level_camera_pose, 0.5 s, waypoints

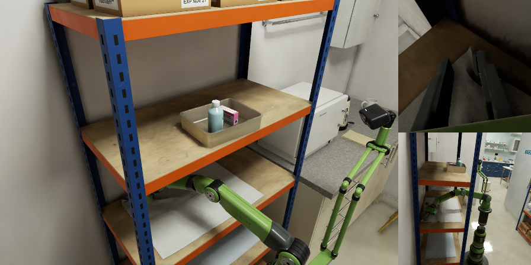R -343 908 931, -87 49 -4, -5 0 100, 30. Camera 1875, 0 50 86, 100 1 0
R414727483413549496495500600030

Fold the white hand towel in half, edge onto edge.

R414720484413549497496500600030
